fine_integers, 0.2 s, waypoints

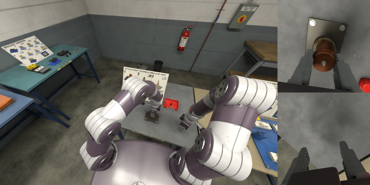R 309 -271 103, 1 0 -100, 78 -62 0, 59. L 400 -57 83, 0 0 -100, 99 -17 0, 39. Base. Camera 20 8 773, 64 9 -76, 13 -99 0
30921,-27114,10333,28270,13662,121,5949,39959,-5722,8320,24021,20234,-90,3862,0,0,0

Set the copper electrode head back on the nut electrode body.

30941,-27075,10332,28266,13660,121,5865,39932,-5524,8320,28166,13957,-96,2627,-32,-4,-4
